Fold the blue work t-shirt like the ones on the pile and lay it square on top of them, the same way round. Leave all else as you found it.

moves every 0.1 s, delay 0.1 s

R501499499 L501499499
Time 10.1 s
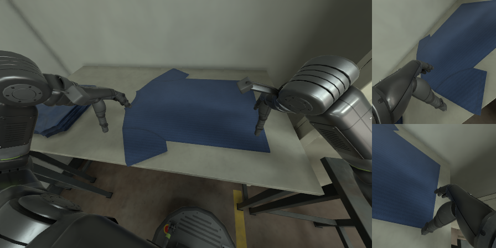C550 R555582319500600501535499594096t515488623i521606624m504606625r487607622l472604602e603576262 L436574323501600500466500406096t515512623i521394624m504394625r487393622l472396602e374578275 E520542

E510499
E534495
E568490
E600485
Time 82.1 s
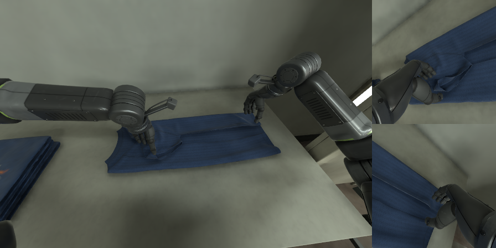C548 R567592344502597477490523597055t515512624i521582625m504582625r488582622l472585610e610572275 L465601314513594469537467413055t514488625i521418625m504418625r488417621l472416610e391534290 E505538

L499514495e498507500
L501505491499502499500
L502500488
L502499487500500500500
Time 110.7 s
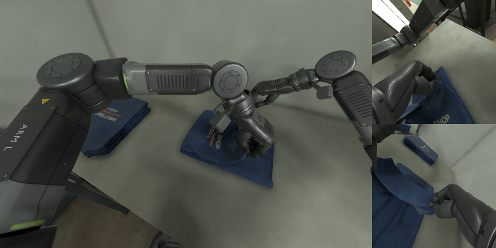C547 R566584344486599506411484543000t514557617i522553625m502558626r488549621l472552609e617571266 L543583296501600499409501542000t514449619i521441626m503445624r487450622l473447610e445534308 E505538

R515518491499500499500 L516516491
R515518491499500498500 L515517491
R514517492 L515517491e519504499
R515517492500500498500 L515517491e517505499
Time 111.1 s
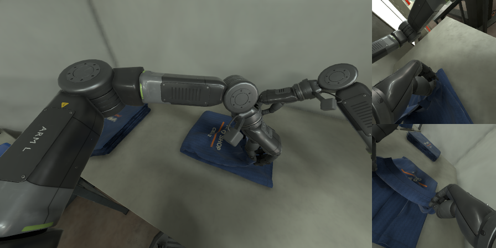C547 R572591341487599505411486543000t514557617i522553625m502558626r488549621l472552609e620573261 L550590293501600499409501542000t514449619i521441626m503445624r487450622l473447610e451537309 E505538

R515517492499500498500 L515518492
R516518492499500498500 L513520492e517516500
R514518493499500498500 L512520493e514523501
R513519493 L511520494e513528501
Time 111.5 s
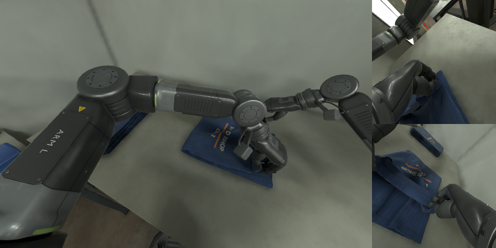C547 R578598338489599504411488543000t514557617i522553625m502558626r488549621l472552609e622575257 L555597290501600499409501542000t514449619i521441626m503445624r487450622l473447610e456540308 E505538

R511520493500500498500 L511521493e513530500
R511519493 L511519494e513527498
R507512494 L507512495e510519498
hold
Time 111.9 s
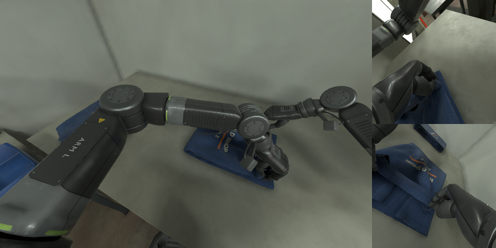C547 R583606336491599504410490543000t514557617i522553625m502558626r488549621l472552609e624576253 L560605288501600499409501542000t514449619i521441626m503445624r487450622l473447610e461550308 E505538

L499500499
R499499500499500499500
hold
R499499499
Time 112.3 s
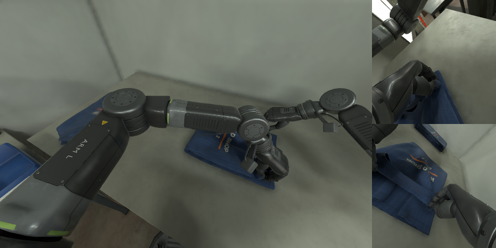C547 R583607336491600504410491543000t514557617i522553625m502558626r488549621l472552609e624577252 L560606288501600499409501542000t514449619i521441626m503445624r487450622l473447610e461553308 E505538

hold
hold
L498499500
L497499500
hold
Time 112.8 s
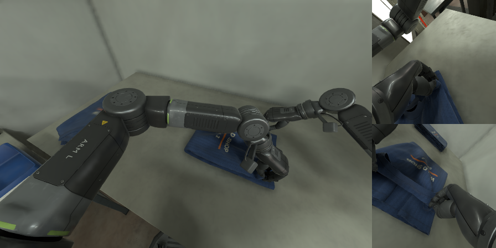C547 R583607335492600503410491543000t514557617i522553625m502558626r488549621l472552609e624577252 L560606288501600499409501542000t514449619i521441626m503445624r487450622l473447610e461553308 E505538

hold
hold
R499498500t506519487i497481490m503486493r500501500 L498498500t506474483i498525488m502510495r500499500
R498497501t504505497i498490495m502491496r500504500l500503500 L497498500t503489495i499516494m501505498r500496500l500497500
R497497501t502483506i499503500m502500499r500509500l500507500 L496498501t501510503i499502498m501497500r500491500l500492500
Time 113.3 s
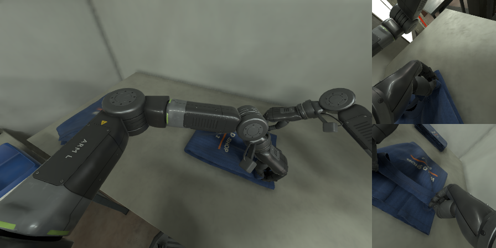C547 R583607336492600503410491543000t514557617i522553625m502558626r488550621l472552609e624577252 L559606288501600499409501542000t515449619i522441626m503445624r487450622l473447610e461553309 E505538

R496498501t501479507i499504500l500506500 L496498501t500515505i498501500m500497501r500493500l500495500
Rt501470508i500511501m502504499r500510500l500509500 L496498501t500523505i498495499m500491500r500490500l499491500
R497497501t502477506i499506501m501501499r500503500l500504500 L496497500t500516503i499498500m500496500r500497500l500496500
R496494501499500497500t500488502i499508501m500506500r500507500l500508500 L495494500499500497500t500510501i500493500m500493500r500493500l501493499
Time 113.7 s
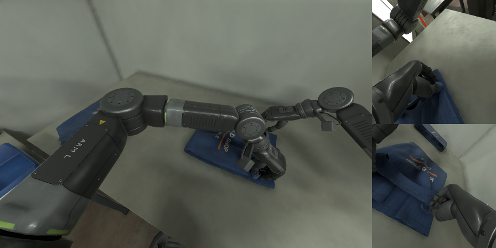C547 R582606336492600503410491543006t515538623i522558625m504559625r488559621l472560609e623577253 L558606289501600499409501542008t515463624i521441626m504441625r487440622l472440610e460553309 E505538

R494491502497500494500t500499500i499502500m500502500r500503500l500504500 L494491501497500493500t500501500i501498500m500499500r500498500l501497500
R492489502496500491500t499497499i500507500m499507500r500508500l500508500 L493490502496500491500t500504500i501493500m500494500r500493500l500492500
R492489502496500490500t500502499i500501500m500501500r500501500l500501500 L493490502496500490500t500501500i500498500m500499500r500498500l500497500
R493489502496500491500t500496499i500506500m500506500r500506500l500506500 L494490502496500491500t500506500i500494500m500493500r500493500l500493500
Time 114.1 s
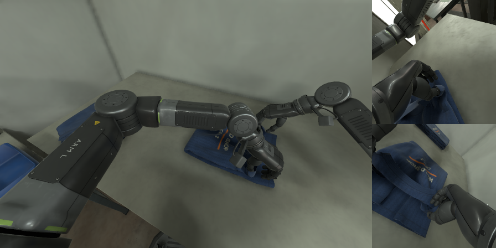C547 R581604337498600500410498543022t515527625i521565625m504565625r488565621l472567609e622575257 L557603289508600496410509542022t515472625i521435625m504435625r487435622l473433610e454555310 E505538

R494489501496500491500t500499500i500502500m500502500r500502500l500502500 L494490502495500491500t500502500i500499500m500498500r500498500l500499500
R494489502495500491500t500493500i500507500m500507500r500507500l500507500 L493490502495500491500t500507500i500494500m500493500r500494500l500494500
R493490501495500490500t500498500i500502500m500502500r500502500l500502500 L492490502495500491500t500502500i500499500m500499500r500499500l500499500
R493490502496500491500t500493500i500507500m500507500r500507500l500507500 L493490502496500491500t500506500i500494500m500494500r500494500l500494500
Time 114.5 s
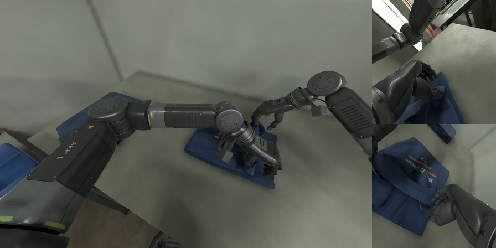C547 R579600338512599493411514543033t515523624i521571626m504571625r488572621l472574610e618571265 L555599290522597489412524541034t515478625i521429625m504428625r487428622l473426609e445562310 E505538

R494490501496499491500t500492500i500508500m500508500r500508500l500508500 L494491502496500491500t500507500i500492500m500493500r500493500l500492500
R496493500i500507500m500507500r500507500 L496493501t500507500
R497496499499500497500
hold
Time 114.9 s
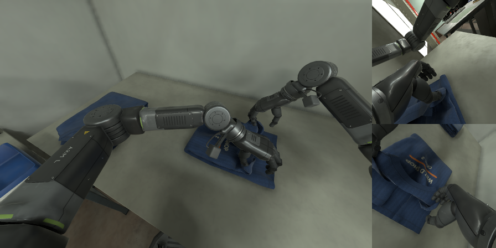C547 R578597338522597489412524541048t515516624i521579626m504579625r488579621l472581610e616569269 L553596291531594485415534539047t515484625i521422625m504422625r487422622l473419610e442566309 E505538

hold
hold
R499499500
R499498500 L499498499500500499500
R497493499499500498500 L499493499499500498500
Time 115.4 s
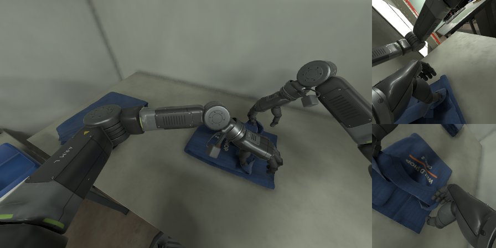C547 R578597338522597489413525542050t515514624i521579626m504580625r488580621l472582610e616569269 L553596291531594485415534539050t515485625i521421625m504421625r487421622l473418610e442566310 E505538

R494488499498500496500 L500487499499500497500e499497501
R493485500498500495500 L499484499499500497500e499495501
R493486501498500495500 L499483499499500497500e500496501
R493485500498500494500 L499483499498501497500e500498500
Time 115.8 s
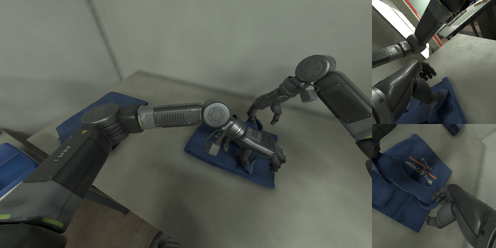C548 R577593338526596487414529541050t515514624i521579626m504580625r488580621l472582610e614567271 L554592291534593484416537539050t515485625i521421625m504421625r487421622l473418610e441565310 E505538

R491486500497500494500 L498484501498501497500e499500500
R481490504497500495500 L487490509498500497500
R470495508497500495500e479492521 L475498518
R461499510e477494522 L466501525499500498500
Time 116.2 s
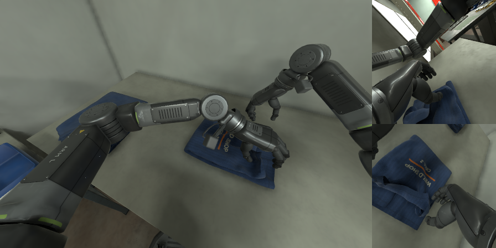C547 R573589339533593483416537540050t515514624i521579626m504580625r488580621l472582610e610563277 L553587292537591482418541539050t515485625i521421625m504421625r487421622l473418610e439565310 E505538

R461500509 L466502526
R468509506 L472514521
R476516504 L479526516
R487521501 L488532508
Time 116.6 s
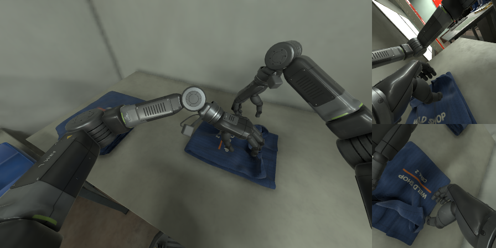C548 R560589342536592482417540539050t515514624i521579626m504580625r488580621l472582610e602562283 L541588301539590481419544538050t515485625i521421625m504421625r487421622l473418610e429569307 E505538

R496520500 L497527502e498513495
R501519499 L502523498
R503517498 L504521497
R507512495 L507515495
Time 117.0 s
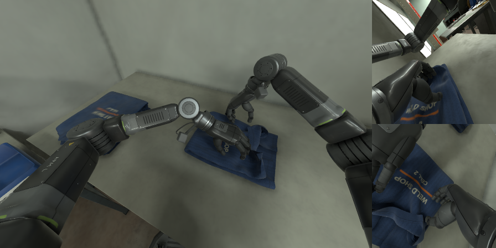C547 R557599343536592482417540539050t515514624i521579626m504580625r488580621l472582610e601567283 L538601304539590481418543538050t515485625i521421625m504421625r487421622l473418610e427578305 E505538

R512504494 L511505493
R515500492 L514499491
R517500491 L515499490
R516500491 L515499490
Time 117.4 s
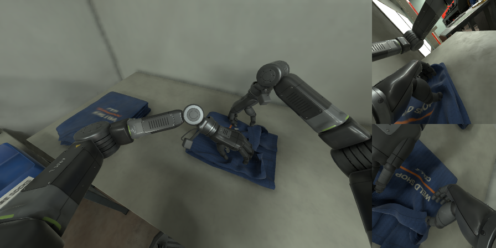C547 R561601341535592482417540540050t515514624i521579626m504580625r488580621l472582610e604568281 L542604302539590481418543538050t515486625i521421625m504421625r487421622l473418610e430578305 E505538

R515499492 L515498491
R514499492 L515498491e513496503
R515500492 L515499490
R515500492 L515499490
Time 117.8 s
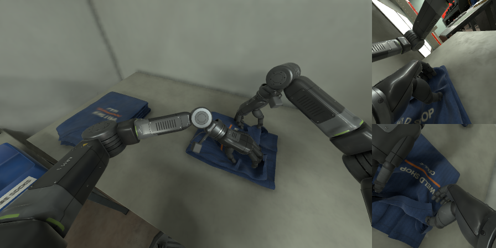C548 R568602338535592482417540539050t515514624i521579626m504580625r488580621l472582610e610569276 L549604298538590481418543538050t515486625i521421625m504421625r487421622l473418610e437577307 E505538

R515500492 L515499490
R515500492 L515499490
R515500491 L515500490t501500499
R516500491 L515499491
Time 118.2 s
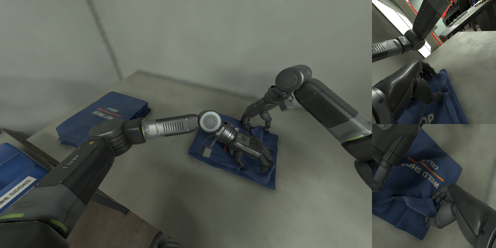C548 R574602335535592482417540540050t515514624i521579626m504580625r488580621l472582610e614569271 L555604294539590481418543538050t515486625i521421625m504421625r487421622l473418610e442577307 E505538

R516500491 L515499492
R516500492 L515498491
R516500492 L515499490t500500501
R515500492 L515499490e516496500
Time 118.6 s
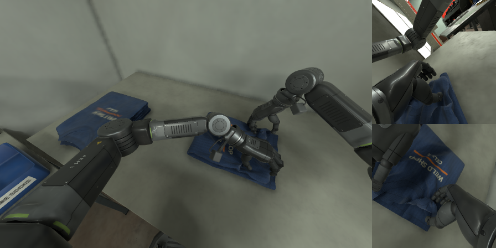C548 R580603332535592482417540539050t515514624i521579626m504580625r488580621l472582610e616569268 L561604292539590481418543538050t515486624i521421625m504421625r487421622l473418610e447577307 E505538

R515500491 L515500491
R515500491 L515499490
R516499491 L515499490
R516499492 L515499491
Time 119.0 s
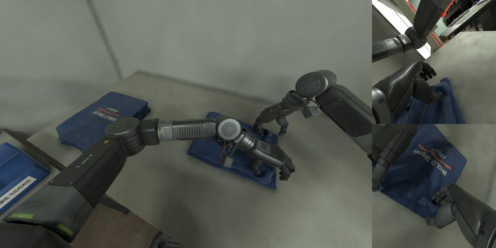C548 R586603329535592482417540540050t515514624i521579626m504580625r488580621l472582610e620569263 L567604288539590481418543538051t515486625i521421625m504421625r487421622l473418610e453576306 E505538

R516500492 L515499491
R515501492 L515499491
R515500492 L515499491
R515500492 L515499491
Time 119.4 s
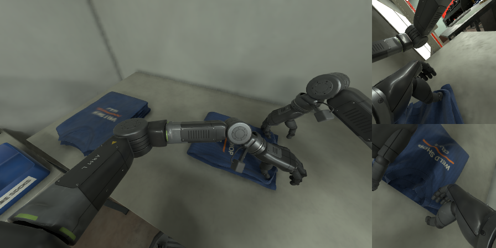C547 R593604326535592482417540540050t515514624i521579626m504580625r488580621l472582610e623568259 L573604285538590481418543538050t515486625i521421625m504421625r487421622l473418610e459575306 E505538

R515500491 L514500491
R515500491e508495487 L514500490e516496496
R514498491 L513498491
R509489495 L508487493
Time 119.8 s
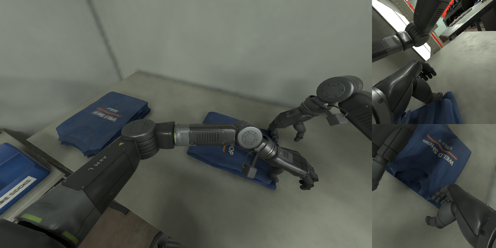C547 R600605323535592482417540539050t515514624i521580626m504580625r488580621l472582610e626567253 L580605281538590481418543539050t515486625i521421625m504421625r487421622l473418610e466574304 E505538

R502479499 L502478496
R497471503 L497471498
R495471502 L495470498e498476506
R496471501 L494470497e498470507
